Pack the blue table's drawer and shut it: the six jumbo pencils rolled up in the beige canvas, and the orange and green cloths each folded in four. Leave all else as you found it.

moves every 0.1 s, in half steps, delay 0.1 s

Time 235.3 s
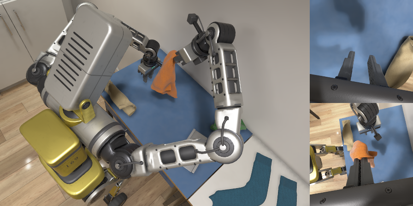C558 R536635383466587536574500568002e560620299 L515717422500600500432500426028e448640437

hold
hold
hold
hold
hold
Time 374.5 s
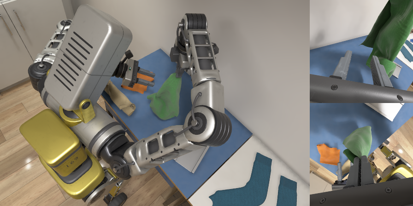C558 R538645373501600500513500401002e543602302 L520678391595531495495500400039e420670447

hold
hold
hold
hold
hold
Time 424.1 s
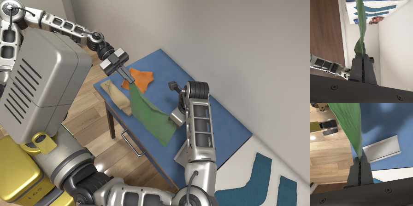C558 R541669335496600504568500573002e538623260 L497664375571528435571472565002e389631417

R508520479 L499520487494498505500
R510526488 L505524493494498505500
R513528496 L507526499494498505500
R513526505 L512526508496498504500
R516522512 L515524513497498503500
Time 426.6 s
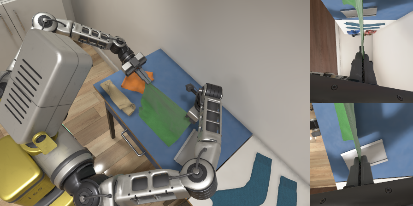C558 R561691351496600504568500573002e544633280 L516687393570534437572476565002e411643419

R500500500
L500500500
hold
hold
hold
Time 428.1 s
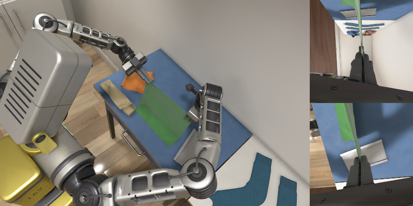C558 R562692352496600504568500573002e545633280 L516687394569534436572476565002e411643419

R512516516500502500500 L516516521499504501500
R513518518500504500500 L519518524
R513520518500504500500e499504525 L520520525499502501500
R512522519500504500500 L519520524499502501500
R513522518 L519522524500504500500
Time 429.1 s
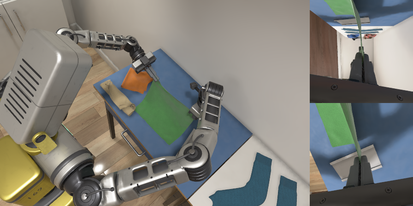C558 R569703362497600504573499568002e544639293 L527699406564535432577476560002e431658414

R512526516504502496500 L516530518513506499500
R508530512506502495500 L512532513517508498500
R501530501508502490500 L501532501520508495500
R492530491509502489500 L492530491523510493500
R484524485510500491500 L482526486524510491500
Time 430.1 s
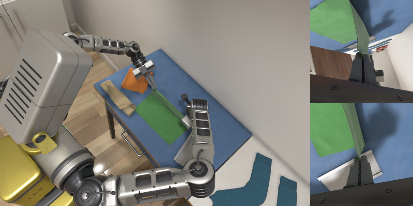C558 R565717359513597518573478565002e548643280 L524714404556554438581450530002e430656414

R480520481508500490500e504512463 L478520479524516494500
R480518481508500490500e503510470 L480518481524516494500
R480518481508500490500e503514468 L478518482524516494500
R480520481507500493500e504524469 L478518482524518494500
R480518483507500493500 L478520482523518495500
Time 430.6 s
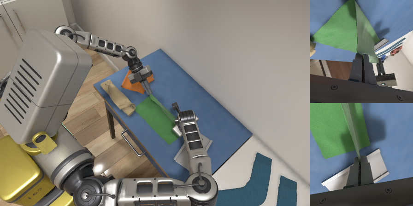C558 R559723354521594526570467563002e549648271 L518719399551565444580441504002e426651416

R481520485507500493500 L481520482523518495500
R484520485506500492500 L481522482523520495500
R485520484505500493500 L482522484523520495500
R485520487506500495500 L482522484521520497500e497496500
R486520488506500495500 L482522484523520498500e496500501
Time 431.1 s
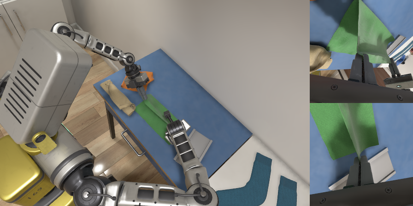C558 R555727350527591531568459561002e549651267 L513724394546574450576439479002e426648415

R486520488505500493500e501528486 L484524485523520498500
R486522488503500494500 L484526485521522497500
R488524487504500496500 L484530485520522498500
R489522488504500496500 L485530487520520498500
R491520490504500496500 L486530488518518499500e509506498
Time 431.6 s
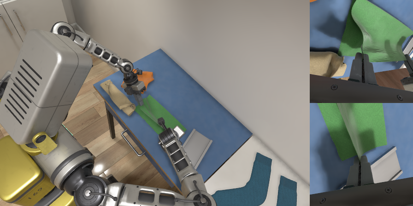C558 R551734346532588536566453559002e549657262 L508732390537583459567445450002e427647414

R493518493503500497500 L489526491514514501500e506512500
R494514497 L493520495508510500500e506504497
R499508499501500499500 L494512497
L497504500503502500500
hold
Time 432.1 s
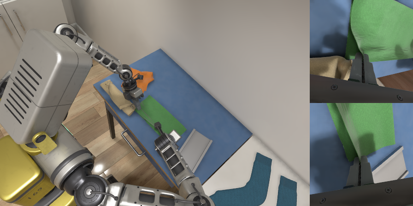C558 R549738345533587537565450558002e549659262 L506738388534586463561450439002e428648414

R500500500 L500500500
hold
hold
hold
hold
hold
hold
hold
L500500500
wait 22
R505502506 L501502504
R508502512500500500510 L501502507500500500507
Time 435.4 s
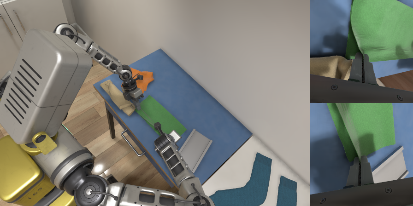C558 R550738346533587537565450558002e549659263 L506738388534587463561450438002e429648414

R505500509500500500507
R501498504500500500504 L500498500500500500509
R500498500
R499496499500500500512 L500496500500500500506
R497492497 L497492503
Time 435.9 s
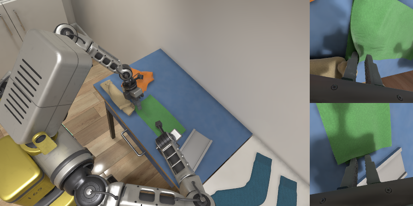C558 R550738347533587537565450558022e550659263 L506737389534587463561450438022e428648414

R495486494500500500504 L494486505500500500504
R492480491 L492480510
R491476490 L491474511
R488470487 L488468514e473494511
R485462484 L485462516
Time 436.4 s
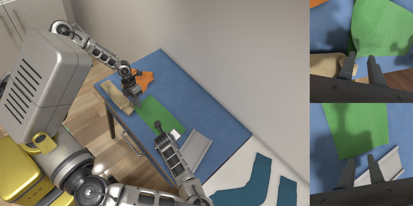C558 R548732344533587537565450558026e549657259 L504731391534587463561450438026e424645415

R484450482 L484452518
R485442484 L485440516
R488436487 L488436514
R491436490 L491436511
R493444493e492478488 L493442507
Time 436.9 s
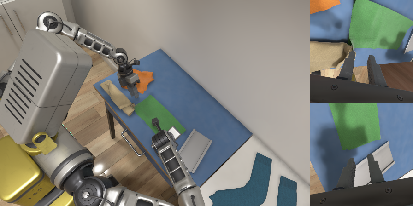C558 R544715340533587537564450558026e546653252 L500715395534587464561450438026e416638416

R496456496 L496456504
R497476497 L497476503
hold
hold
R501500501
hold
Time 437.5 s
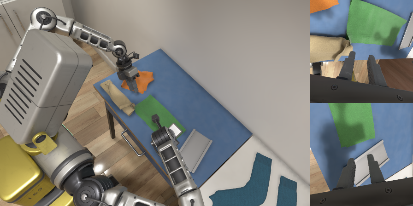C558 R544709339533587537565450558026e546651250 L499709396534587463561450438026e413635416

hold
L503500500
R501500501
hold
hold
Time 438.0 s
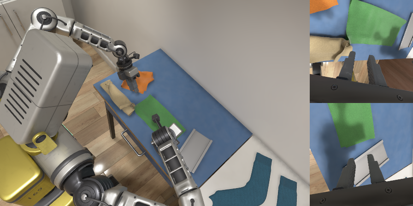C558 R544709339533587537565450558026e546650250 L499709396534587463561450438026e414635416

hold
B497500500
B487500500
B473500500
L497498497 B459500500
B449500500
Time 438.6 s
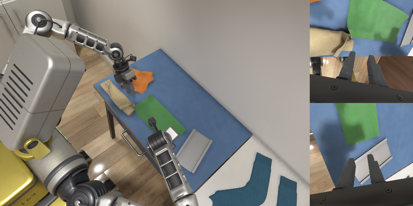C558 R537709332533587537565451558026e538650243 L492709388534587463561450438026e406635408

R499498499 B444500500
B442500500
B444500500
B449500500
B458500500
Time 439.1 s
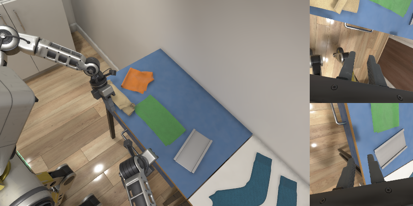C558 R516709308533587537564450558026e517650220 L471709365534587463561450438026e386635385

B471500500
B485500500
hold
hold
hold
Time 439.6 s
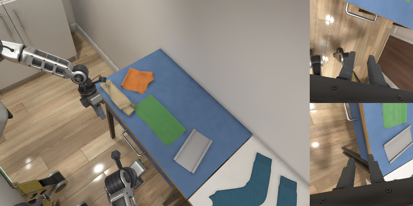C558 R510709303533587537565450558026e512650214 L466709359534587463561450438026e380635379

hold
hold
hold
R495512507504496499500
R491526514511494498503
R483542523519490497500
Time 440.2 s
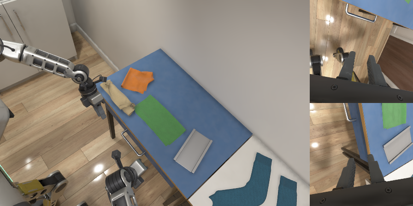C558 R510711304533585540563448558026e512652214 L466709359534587463561450438026e380635379

R480554532526486496500
R477560534529484496500
R475556531527484497500
R482534519517488498500e501534499
Re496532490 Le500500500
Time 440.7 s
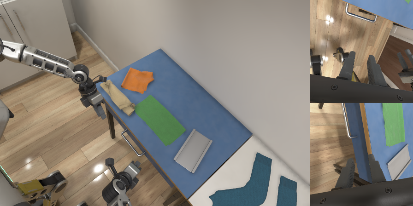C558 R504725312529573562554434552029e513661214 L466709359534587463561450438026e380635379

R500500500501500499500e494534487
Re495528488
Re493530490
Re493528490
Re493526490
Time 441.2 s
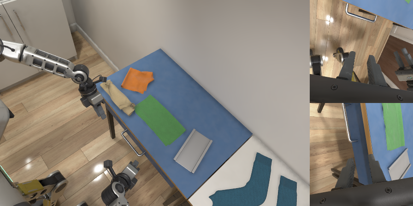C558 R504726312529572563553433552029e512668212 L466709359534587463561450438026e380635379

Re493526490
Re492528491
Re492528491
Re492526494
Re490528492
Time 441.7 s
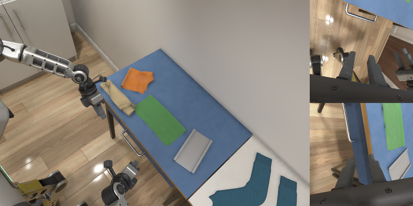C558 R504726312529572563553433552029e509677209 L466709359534587463561450438026e380635379

Re489530494
Re489530494
Re487532495
Re485538495
Re483538496
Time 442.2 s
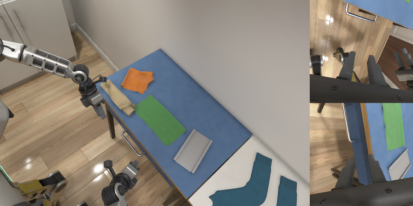C558 R504726312529572563553433552029e507684208 L466709359534587463561450438026e380635379

Re482538498
Re480542499
Re476548500
Re472550502
Re467552506
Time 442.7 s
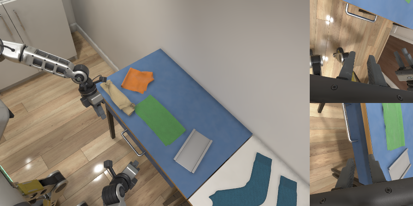C558 R504726312529572563553433552029e500698207 L466709359534587463561450438026e380635379

Re464556508
Re458560511
R499502501500500500503e454560515
R492522512510494499500e450548499
R483546526521488497500
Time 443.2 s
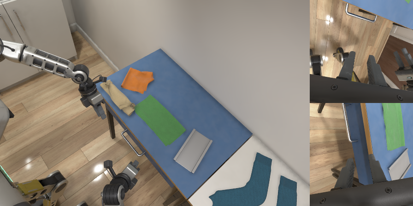C558 R503726312529571564553432551032e488713209 L466709359534587463561450438026e380635379

R477556532527486494500
R473558533529484493503
R472558534529482496500
R474558534529482496500e453524496
R480556537526486496500e450534513
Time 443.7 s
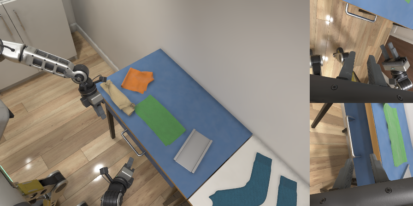C558 R497742321520551583542419540035e475720204 L466709359534587463561450438026e380635379

R487556542519490497500e462534529
R495556551510494499500e478534547
R502552558
R506542551
R505528536500500500500
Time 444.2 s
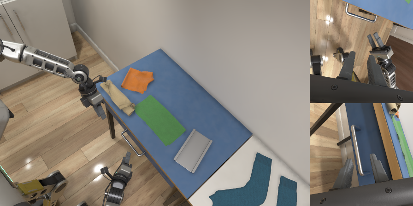C558 R495757335516541590538414532035e470728217 L466709359534587463561450438026e380635379

R502516517
hold
hold
hold
hold
R503504506
